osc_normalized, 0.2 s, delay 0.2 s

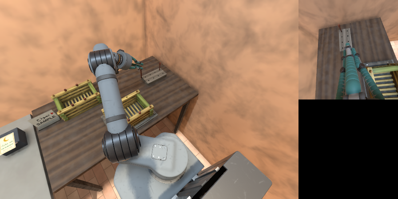R 639 -271 233, 7 -76 -65, -84 -39 37, 18. Base. Camera -1 125 859, 48 -35 -80, -59 -80 0

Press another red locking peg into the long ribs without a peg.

[-0.097, 0.285, 0.021, 0.003, 0.001, -0.104, 1.00, 0.000, 0.000, 0.000]
